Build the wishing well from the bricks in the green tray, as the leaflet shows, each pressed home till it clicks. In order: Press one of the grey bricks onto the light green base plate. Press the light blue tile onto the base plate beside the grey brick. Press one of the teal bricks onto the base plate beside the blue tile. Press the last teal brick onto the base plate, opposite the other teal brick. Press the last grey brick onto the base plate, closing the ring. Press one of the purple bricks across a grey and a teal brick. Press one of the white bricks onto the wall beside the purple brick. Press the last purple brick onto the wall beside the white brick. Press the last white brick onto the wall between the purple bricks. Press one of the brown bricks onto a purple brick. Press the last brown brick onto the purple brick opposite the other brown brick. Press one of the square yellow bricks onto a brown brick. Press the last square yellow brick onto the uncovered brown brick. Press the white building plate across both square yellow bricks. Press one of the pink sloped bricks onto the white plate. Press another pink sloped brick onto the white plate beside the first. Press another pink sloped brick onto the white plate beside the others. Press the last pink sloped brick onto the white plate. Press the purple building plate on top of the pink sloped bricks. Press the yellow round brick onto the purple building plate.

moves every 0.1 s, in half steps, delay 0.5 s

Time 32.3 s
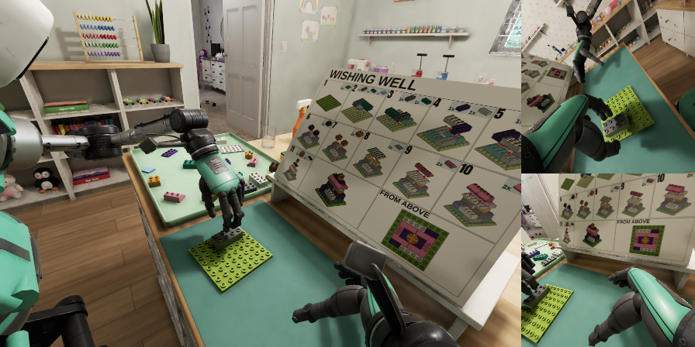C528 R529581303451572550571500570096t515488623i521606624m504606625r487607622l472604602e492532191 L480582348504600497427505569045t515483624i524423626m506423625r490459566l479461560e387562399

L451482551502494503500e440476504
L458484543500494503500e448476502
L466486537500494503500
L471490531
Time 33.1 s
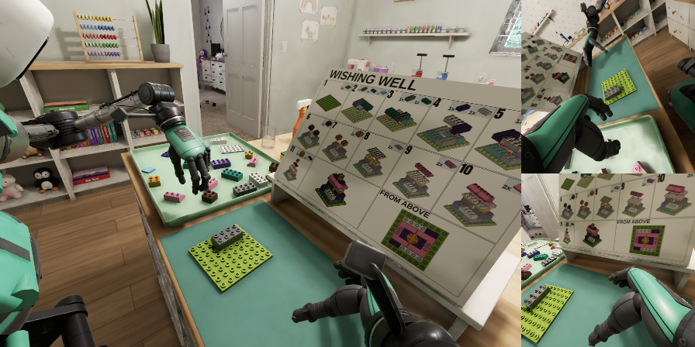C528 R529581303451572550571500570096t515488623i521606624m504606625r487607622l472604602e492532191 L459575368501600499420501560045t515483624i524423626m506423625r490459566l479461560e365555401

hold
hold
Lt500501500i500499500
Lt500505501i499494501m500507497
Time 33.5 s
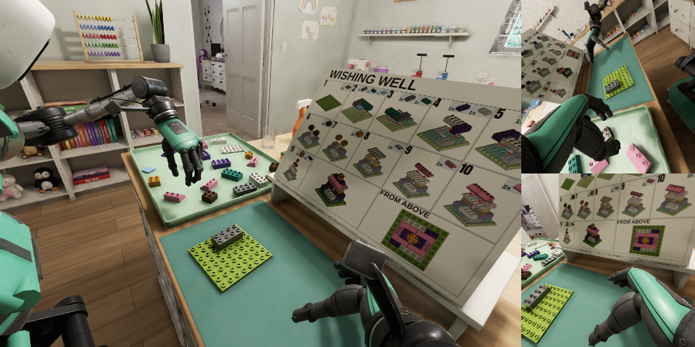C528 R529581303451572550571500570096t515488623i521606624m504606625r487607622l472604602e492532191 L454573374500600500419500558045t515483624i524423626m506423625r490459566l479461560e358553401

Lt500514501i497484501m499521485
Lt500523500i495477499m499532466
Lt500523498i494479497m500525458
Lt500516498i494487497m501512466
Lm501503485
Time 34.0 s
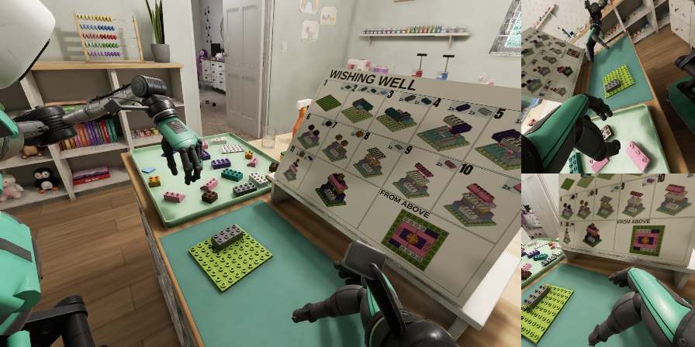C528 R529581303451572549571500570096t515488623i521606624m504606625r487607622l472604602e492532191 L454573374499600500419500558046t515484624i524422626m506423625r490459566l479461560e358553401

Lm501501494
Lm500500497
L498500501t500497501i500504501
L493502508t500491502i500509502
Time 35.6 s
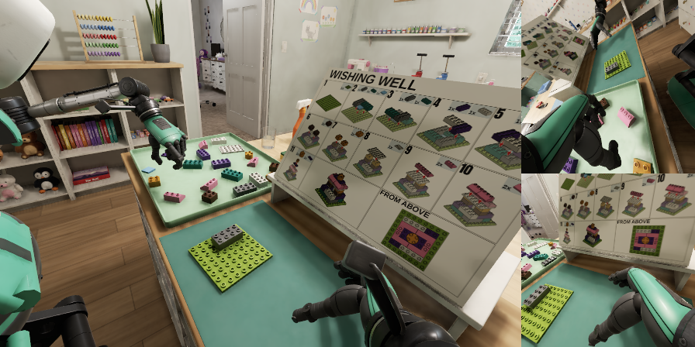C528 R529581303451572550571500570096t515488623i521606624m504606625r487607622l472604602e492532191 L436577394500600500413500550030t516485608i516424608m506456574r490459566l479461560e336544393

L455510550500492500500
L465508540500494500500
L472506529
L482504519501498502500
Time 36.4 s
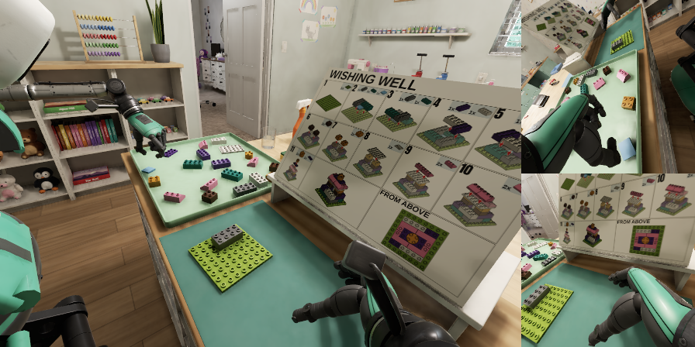C528 R529581303451572550571500570096t515488623i521606624m504606625r487607622l472604602e492532191 L415582418501600500408501539026t516482607i516425607m506456574r490459566l479461560e324532384

L502502499
L503506498
L508512497
L511518494
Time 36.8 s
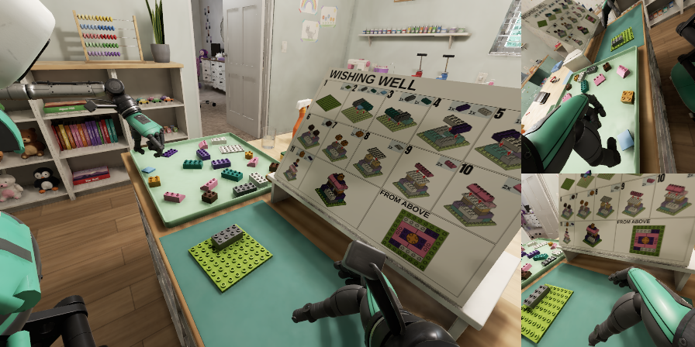C528 R529581303451572549571500570096t515488623i521606624m504606625r487607622l472604602e492532191 L413582419500600500407500538026t516482607i516425607m506456574r490459566l479461560e324531384

L512526493
L512532493
L511532494
L508528497
L504522499
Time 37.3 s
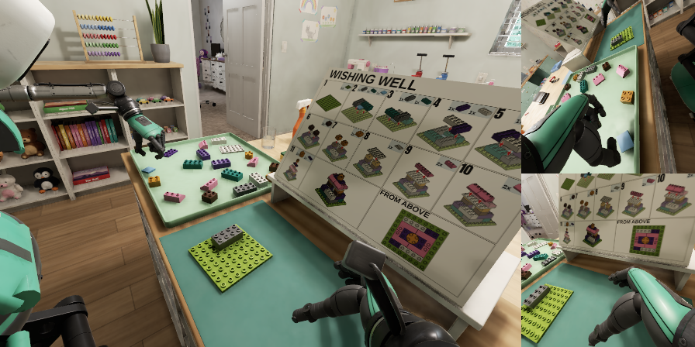C528 R529581303451572549571500570096t515488623i521606624m504606625r487607622l472604602e492532191 L415584419500600500408500538026t516482607i516425607m506456574r490459566l479461560e324532384

L502516499
L500512500
L500508500
hold
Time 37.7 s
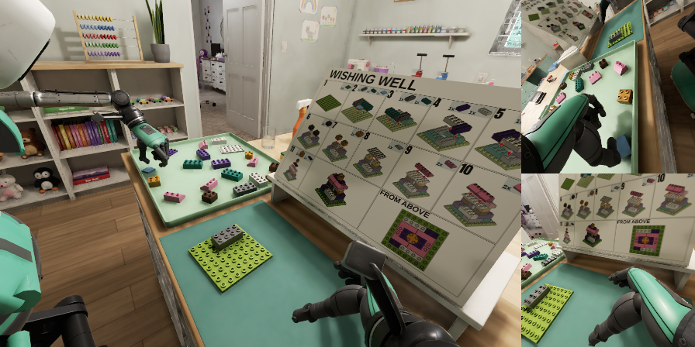C528 R529581303451572549571500570096t515488623i521606624m504606625r487607622l472604602e492532191 L417591417500600500408500538026t516482607i516425607m506456574r490459566l479461560e326534386

hold
hold
L500500500
L500502500
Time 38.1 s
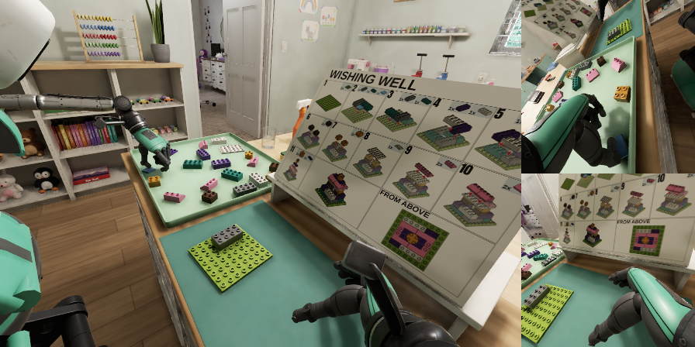C528 R529581303451572549571500570096t515488623i521606624m504606625r487607622l472604602e492532191 L417594417500600500407500538026t516482607i516425607m506456574r490459566l479461560e326535386

L500504500
L500506500
L500506500
L500504500
L499504498
L499506498
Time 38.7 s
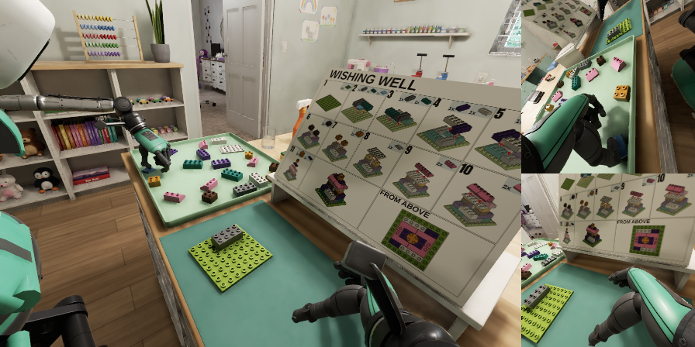C528 R529581303451572549571500570096t515488623i521606624m504606625r487607622l472604602e492532191 L417595417500600500407500538026t516482607i516425607m506456574r490459566l479461560e326535386

hold
L500504500
hold
hold
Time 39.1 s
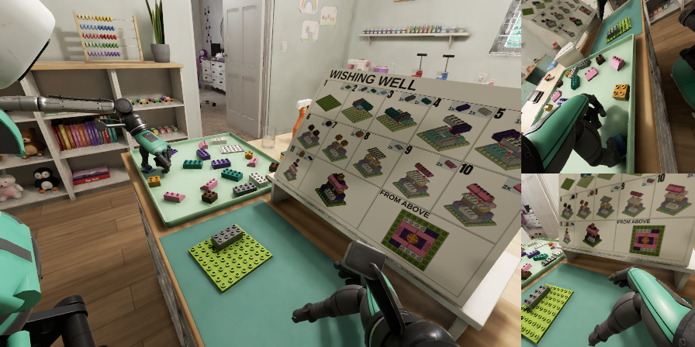C528 R529581303451572549571500570096t515488623i521606624m504606625r487607622l472604602e492532191 L417596417500600500407500538026t516482606i516425607m506456574r490459566l479461560e326535386

L501504502
L504504502
L508504504
L511504507
L512500509
L512500509t499500500
L512500509
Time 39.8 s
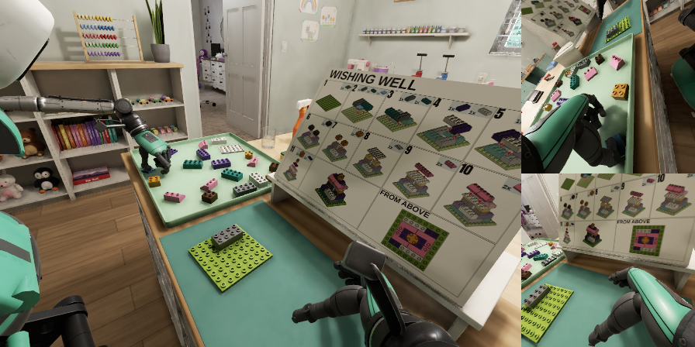C528 R529581303451572550571500570096t515488623i521606624m504606625r487607622l472604602e492532191 L417596417500600500407499538026t517482606i516425607m506456574r490459566l479461560e327536387

L511500507
L511500507
L511500507
L509500505
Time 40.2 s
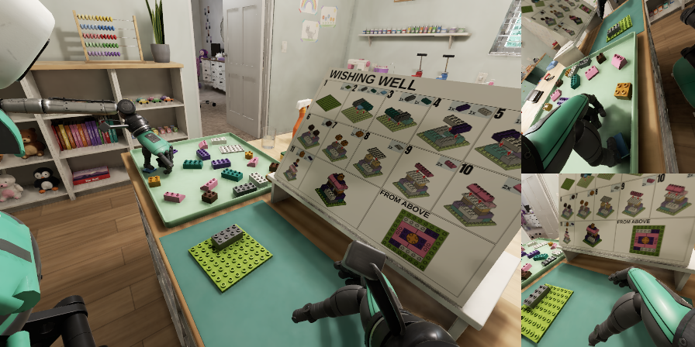C528 R529581303451572550571500570096t515488623i521606624m504606625r487607622l472604602e492532191 L420597419500600500408500538026t517482606i516425607m506456574r490459566l479461560e329538388

L505500503
hold
hold
hold
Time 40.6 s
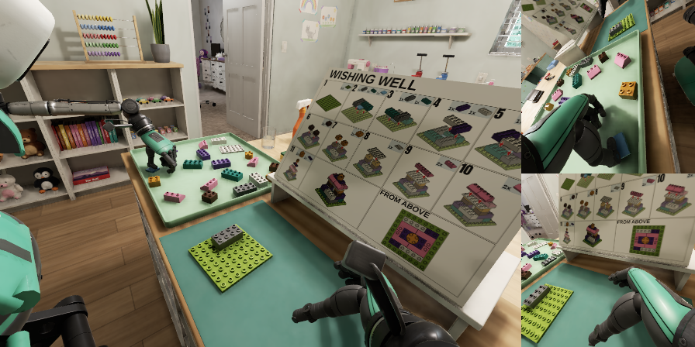C528 R529581303451572550571500570096t515488623i521606624m504606625r487607622l472604602e492532191 L422597420500600500408500538026t516482606i516425607m506456574r490459566l479461560e330541390

L500498500
L500496500
L498490501
L496486501
L488486501
L481490502
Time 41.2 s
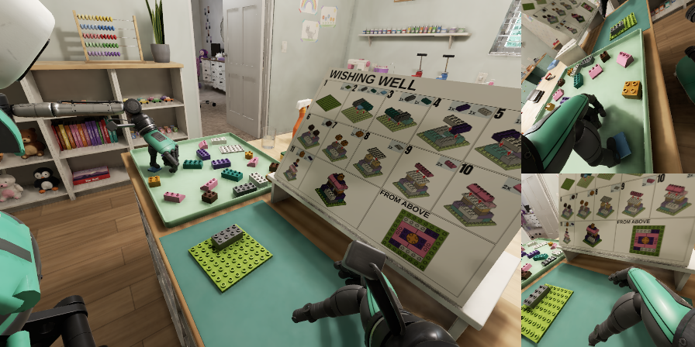C528 R529581303451572550571500570096t515488623i521606624m504606625r487607622l472604602e492532191 L423597421500600500407500538026t516482606i516425607m506456574r490459566l479461560e331542390

L475496504
L474498505
L475500507
L478500504499498498500
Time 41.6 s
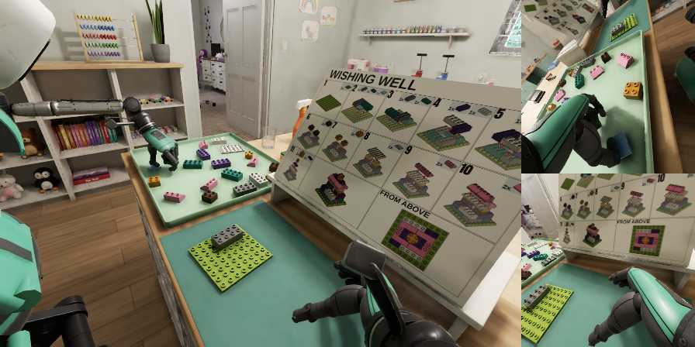C528 R529581303451572549571500570096t515488623i521606624m504606625r487607622l472604602e492532191 L422595421500600500408500538026t516482606i516425607m506456574r490459566l479461560e330540389

L482500504
L487498503500500500500
L491500502
L496500501
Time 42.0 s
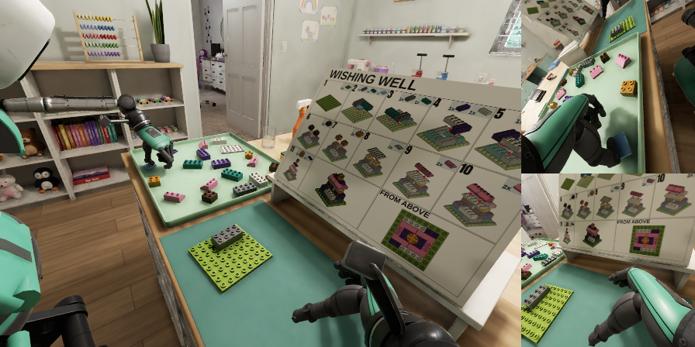C528 R529581303451572550571500570096t515488623i521606624m504606625r487607622l472604602e492532191 L418594422500600500407500538026t516482606i516425607m506456574r490459566l479461560e328537388

L497500500
hold
hold
hold
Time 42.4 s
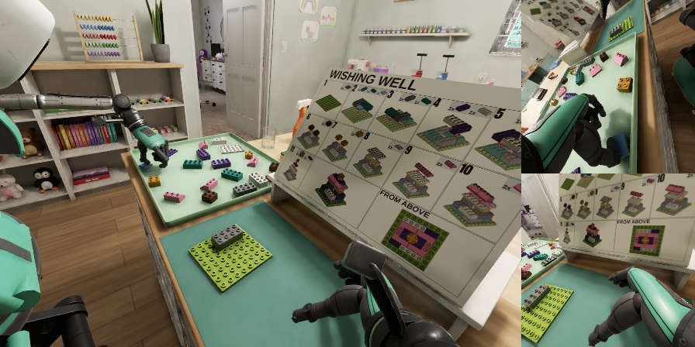C528 R529581303451572550571500570096t515488623i521606624m504606625r487607622l472604602e492532191 L414594423501600500407501537026t516482606i516425607m506456574r490459566l479461560e326535386

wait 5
L498498501500502500500
L494498502500504500500
L491500505500510500500
L487500505500514500500
L484500505500518500500
L481498508500522500500
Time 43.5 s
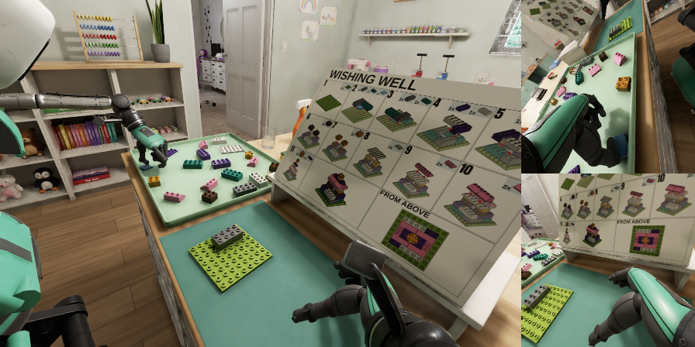C528 R529581303451572549571500570096t515488623i521606624m504606625r487607622l472604602e492532191 L413594423500600500407500537026t516482606i516425607m506456574r490459566l479461560e326534386

L481498508500522500500
L483500508500520500500
L487500505500516500500
L488500504501512502500
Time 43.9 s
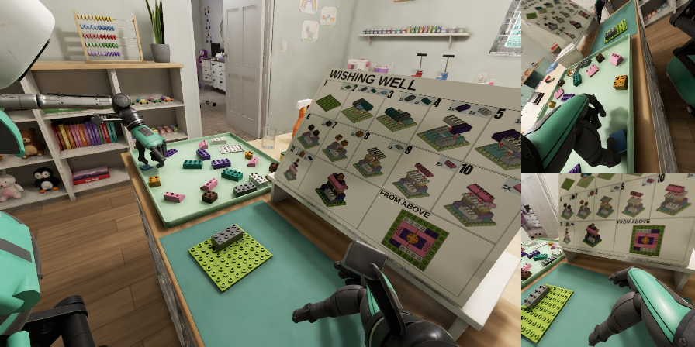C528 R529581303451572549571500570096t515488623i521606624m504606625r487607622l472604602e492532191 L411594424500600500410500543026t516482606i516425607m506456574r490459566l479461560e326535386

L492500503501508502500
hold
L500498500500502500500
hold
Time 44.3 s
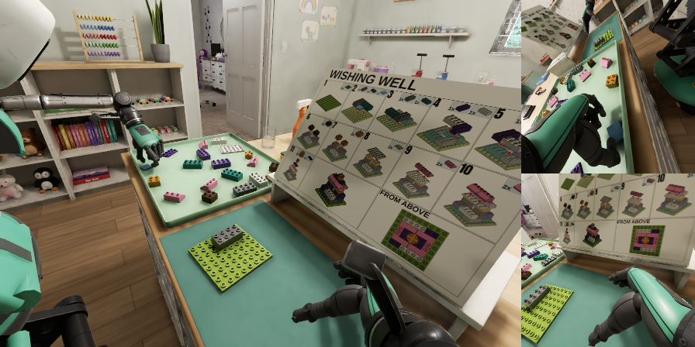C528 R529581303451572550571500570096t515488623i521606624m504606625r487607622l472604602e492532191 L407594425501600500418501557026t516482606i516425607m506456574r490459566l479461560e328537387

hold
hold
L499500498
L499502498500498500500
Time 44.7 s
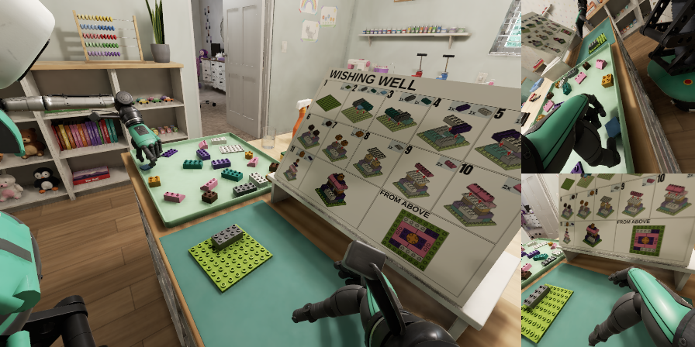C528 R529581303451572549571500570096t515488623i521606624m504606625r487607622l472604602e492532191 L406594426500600500422500562026t516482606i516425607m506456574r490459566l479461560e328538388

L497506500
L498510501498496501500
L500510500498494501500
L500510500500494500500
L499508498500496500500
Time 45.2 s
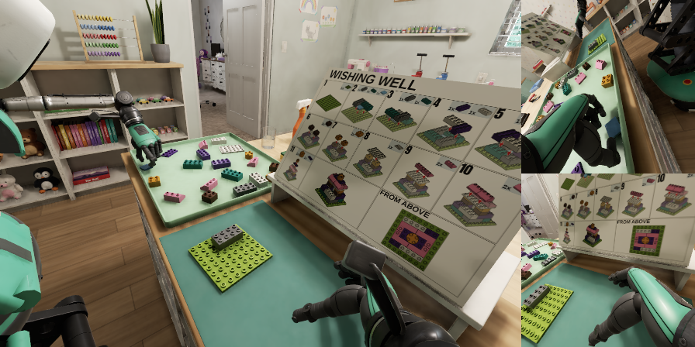C528 R529581303451572549571500570096t515488623i521606624m504606625r487607622l472604602e492532191 L406594426500600500422500562026t516482606i516425607m506456574r490459566l479461560e328538388

hold
L500502500500498500500
L500500500
hold
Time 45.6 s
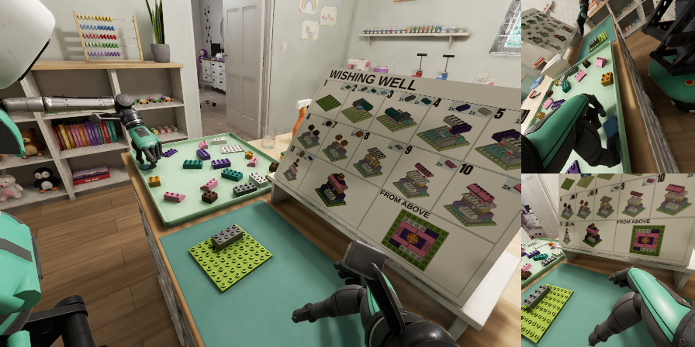C528 R529581303451572549571500570096t515488623i521606624m504606625r487607622l472604602e492532191 L406596426500600500419500559026t516482606i516425607m506456574r490459566l479461560e328538388

hold
hold
hold
hold
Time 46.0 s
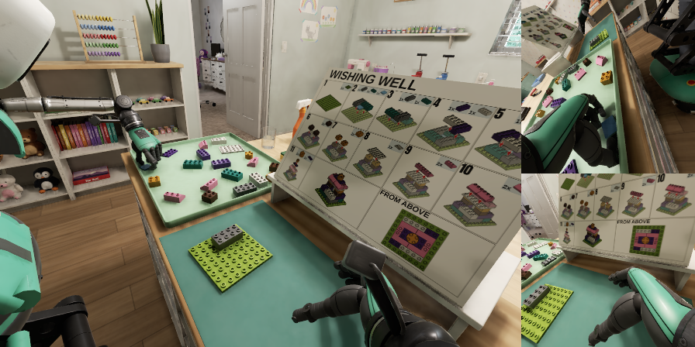C528 R529581303451572549571500570096t515488623i521606624m504606625r487607622l472604602e492532191 L406597426500600499419500558026t516482606i516425607m506456574r490459566l479461560e328537388

L500502500
hold
L500502500
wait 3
L499502498
hold
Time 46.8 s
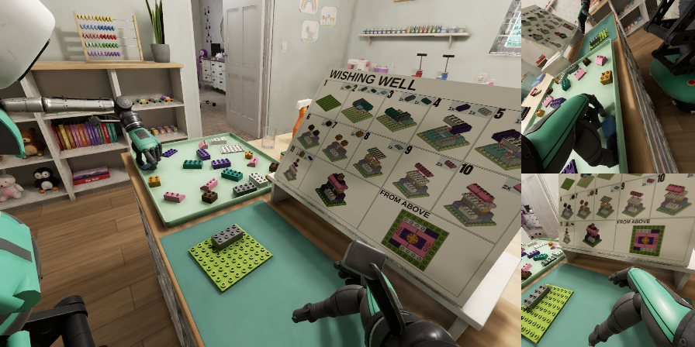C528 R529581303451572549571500570096t515488623i521606624m504606625r487607622l472604602e492532191 L406597426500600499419500558026t516482606i516425607m506456574r490459566l479461560e328537388

L498502501
L498502501
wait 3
Lt501495500i500505501
hold
hold
L500504500i500505500
Li501505500
Li501505500
Lt499504500i500505500
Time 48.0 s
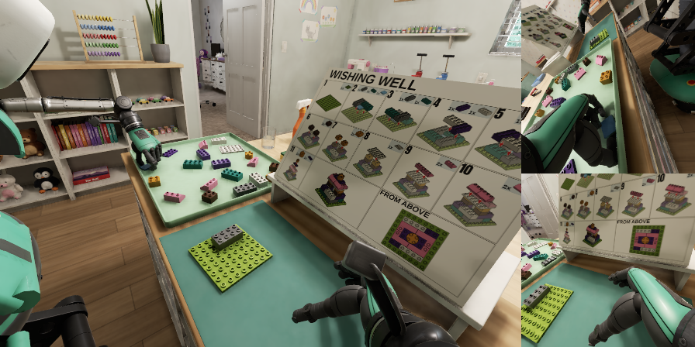C528 R529581303451572550571500570096t515488623i521606624m504606625r487607622l472604602e492532191 L405597426500600499419500558023t516480606i516426607m506456574r490459566l479461560e328537388

L500496500i500505500
L499490498
L499486498i501505500
L500482500i500505500
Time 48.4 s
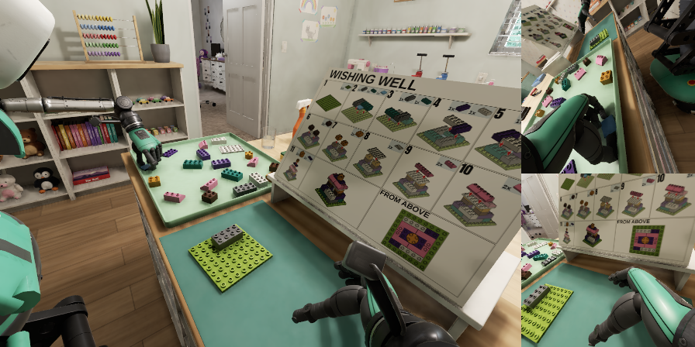C528 R529581303451572550571500570096t515488623i521606624m504606625r487607622l472604602e492532191 L406597426500600499419500558017t517477606i517432607m506456574r490459566l479461560e328538388

L500480500i500505500
L500480500i500505500
L500482500i500505500
L500480500i500505500
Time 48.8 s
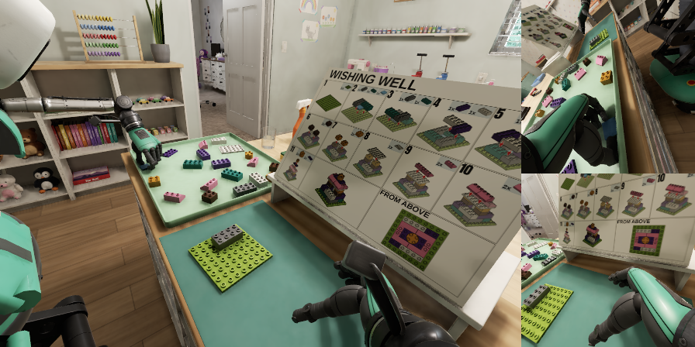C528 R529581303451572549571500570096t515488623i521606624m504606625r487607622l472604602e492532191 L405596426500600499419500558019t516480606i518437608m506456574r490459566l479461560e328537387

L500484500i501505500
L500490500t500499500i500501499
Lt501495499i501503498m500500498r500500498l500500498
L500500500t501496500i500502500m500500501r500501500l500501500
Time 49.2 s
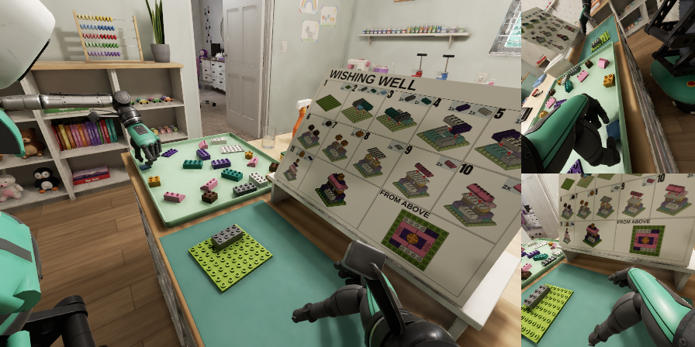C528 R529581303451572550571500570096t515488623i521606624m504606625r487607622l472604602e492532191 L405592426500600500419500558016t516481606i518443608m506456574r490459566l479461560e327536387

Lt501495500m500500501
Lt501496501r500500501l500500501
Lt501495500
Lt500497500i498486500
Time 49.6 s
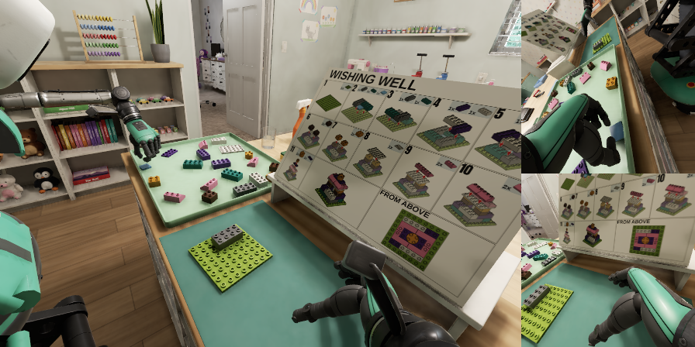C528 R529581303451572550571500570096t515488623i521606624m504606625r487607622l472604602e492532191 L405590426500600500419500558013t516480606i519447608m506456574r490459566l479461560e327536387

L500500500500502500500t500504500i498480500
L498502501t499510501i498479500
L498502501500504500500i498487499
L497504500500504500500t499505500
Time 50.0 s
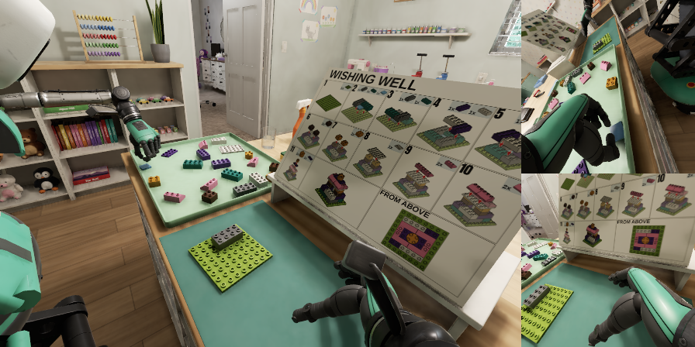C528 R529581303451572549571500570096t515488623i521606624m504606625r487607622l472604602e492532191 L405590426500600499419500558007t517474606i519449608m506457574r490460566l479461560e327536387

L498506501500506497500
L497508502500508497500
L497508502499508498500
L497508502500506500500
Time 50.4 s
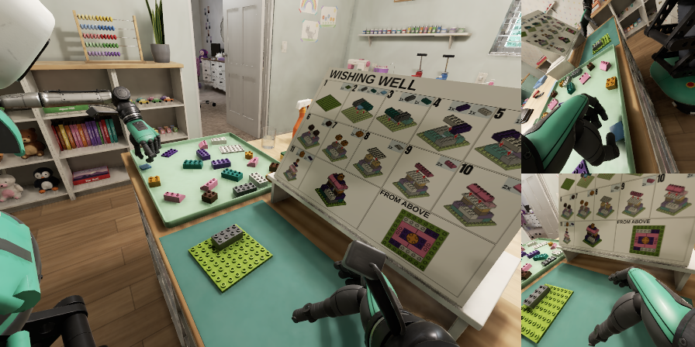C528 R529581303451572549571500570096t515488623i521606624m504606625r487607622l472604602e492532191 L405590426500600499419500559021t517478607i517428608m506456575r490460566l479461560e328537387

L497510500500506500500
L497510500
L500510500500502500500
L500510500
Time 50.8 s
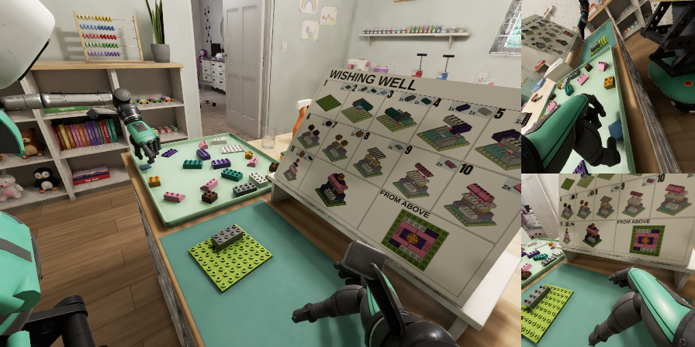C528 R529581303451572550571500570096t515488623i521606624m504606625r487607622l472604602e492532191 L405591426501600500422501562026t516481607i516425607m506456575r490460566l479461560e328537388

L500510500
L500510500
L500508500
L499506498
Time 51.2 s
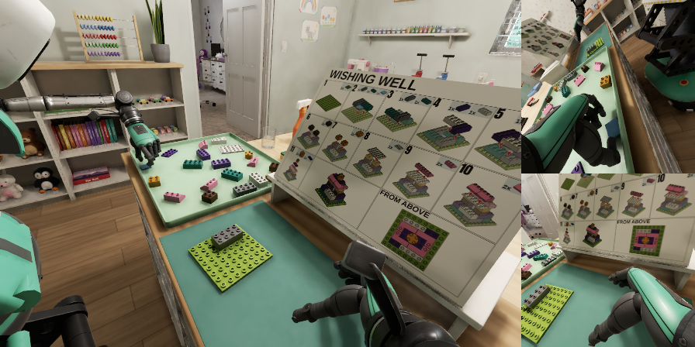C528 R529581303451572549571500570096t515488623i521606624m504606625r487607622l472604602e492532191 L404594426501600499424502566026t516481607i516425607m506456575r490460566l479461560e329539388

hold
L500500500
hold
hold
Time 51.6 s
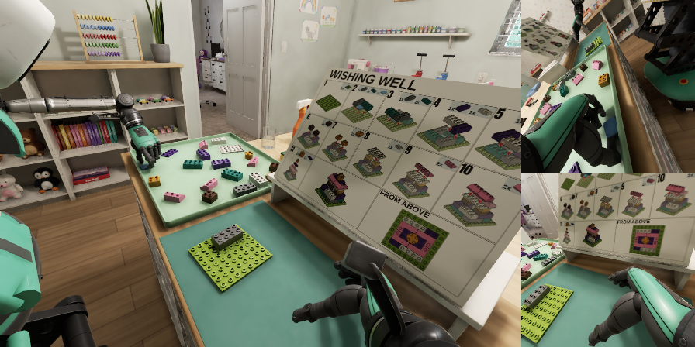C528 R529581303451572549571500570096t515488623i521606624m504606625r487607622l472604602e492532191 L405596427501600499425501566026t516481607i516425607m506456575r490460566l479461560e329539389

hold
L500500500
L500502500
hold
L500502500
L500502500
L499504498
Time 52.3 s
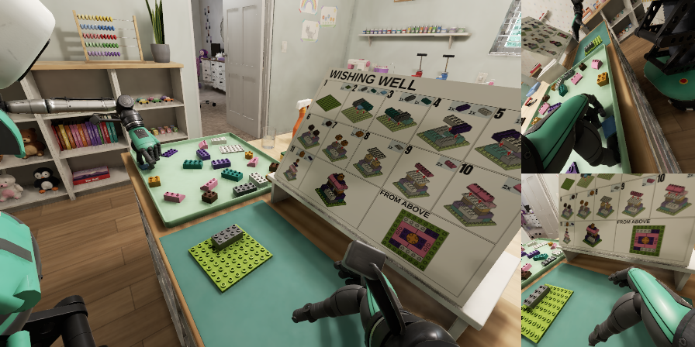C528 R529581303451572549571500570096t515488623i521606624m504606625r487607622l472604602e492532191 L405597426501600499425501566026t516481607i516425607m506456575r490460566l479461560e329539389

hold
hold
hold
Lt501496500i501503501
Lt501495500i501504501
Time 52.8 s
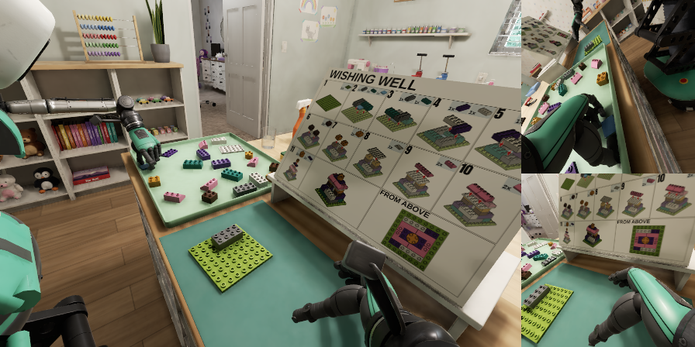C528 R529581303451572550571500570096t515488623i521606624m504606625r487607622l472604602e492532191 L405597427501600499425501566026t516481607i516425607m506456575r490460566l478461560e329539389

L500502500i501505500
Li500505500
Li500505500
Li500505500
L500500500t500498500i500505500
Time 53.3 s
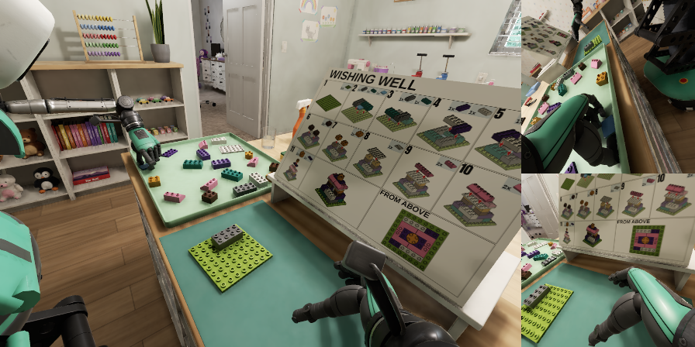C528 R529581303451572550571500570096t515488623i521606624m504606625r487607622l472604602e492532191 L405597426501600499425501566024t516480606i517426607m506456575r490460566l478461560e329539389

Lt500497500i500505500
L500502500t500496500i500505500
Lt500498499i500502499m500500499l501500499
Lt500495498i501504498m500500497r500500497l501500497
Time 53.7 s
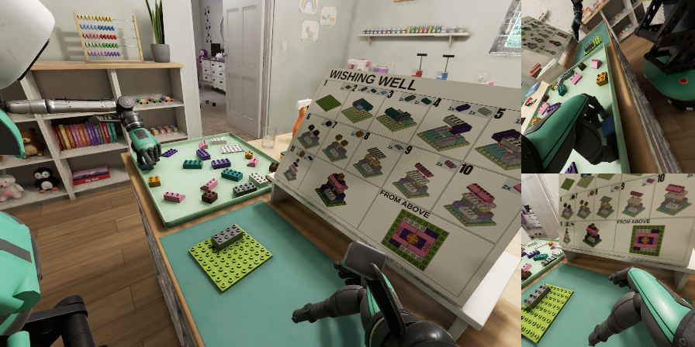C528 R529581303451572550571500570096t515488623i521606624m504606625r487607622l472604602e492532191 L405597426501600499425501566017t517476606i517432607m506456574r490460566l478461560e329539389

L498502501i501505498
Lm500500497r500500497
Lm500500497r500500497l501499498
L500502500t500498501m500500497r500500497l501499498
Lt500498501i500503499m500500497r500500497l501500498
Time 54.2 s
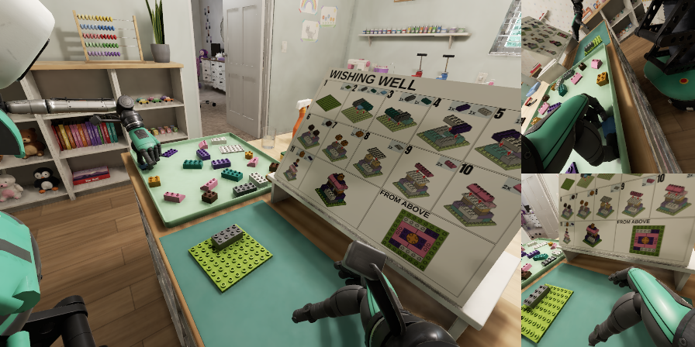C528 R529581303451572550571500570096t515488623i521606624m504606625r487607622l472604602e492532191 L405597426501600499425501566014t517475606i517435608m506456574r490460566l479461559e329540389

Lt501498501m500500497r500500497l500500498
Li500503500m500500497r500499498l500500498
Lt501498500m500500497r500499498l500499498
L500498500i500503500
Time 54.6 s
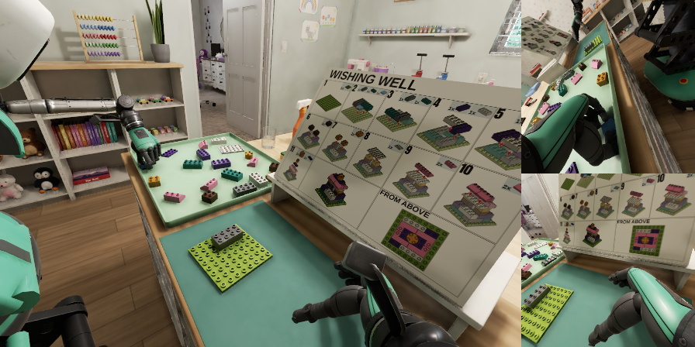C528 R529581303451572550571500570096t515488623i521606624m504606625r487607622l472604602e492532191 L405597426501600499425501566009t517471604i518438607m506456571r490460563l479461557e329540389

L500492500t500498500i500503499r499499499l500499499
L500486500t500498500i501503499
L500480500t500498500i500503499m500499499r499499499
L500478500t500498502i500501502m500500509r500501508l501502507
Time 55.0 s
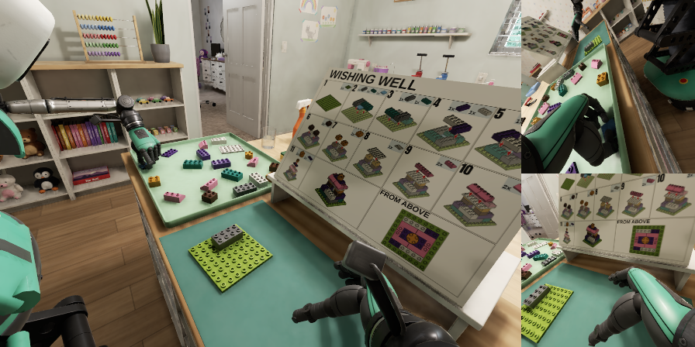C528 R529581303451572550571500570096t515488623i521606624m504606625r487607622l472604602e492532191 L405597426501600499425501566005t518468605i518440606m507456567r490460559l478460554e329539389

L500480500t500496502i500503502
L498484501
Lt500496500i501505500
Lt499496500
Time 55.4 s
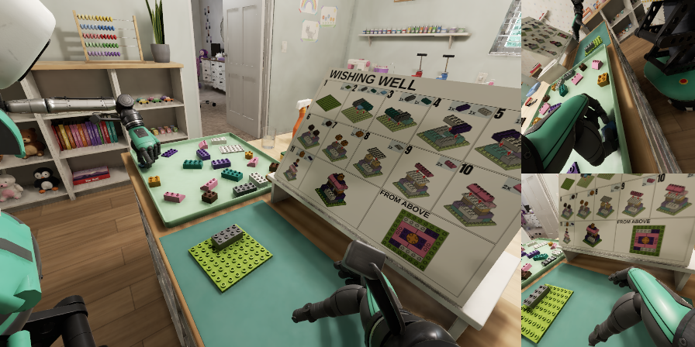C528 R529581303451572549571500570096t515488623i521606624m504606625r487607622l472604602e492532191 L405595426501600499425501566001t518466605i519444606m507456565r490458558l478459553e329539389

hold
Lt500500499
L500498500t501498497i501504497m500500499r500500499l500500499
L500492500t501497497i501505497m500500497r500500497l500500497
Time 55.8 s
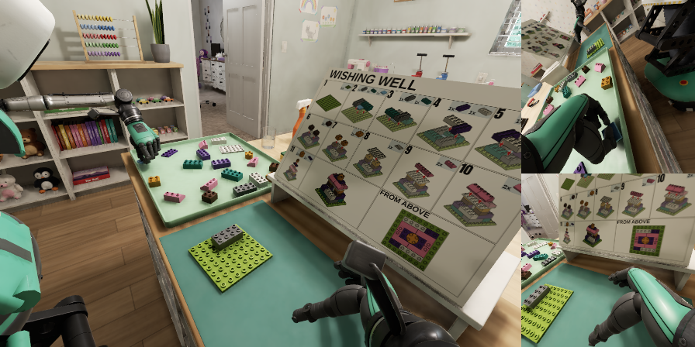C528 R529581303451572550571500570096t515488623i521606624m504606625r487607622l472604602e492532191 L404591427501600499425501566000t518462607i519446608m507456574r490460565l479461559e329538388

L502482499t500495497l501500497
L500472497t500495498i500504498m500500497r500500497
L507466492500496500500m500500497r500500497l501499498
L521472478500488500500m500500497l500500498
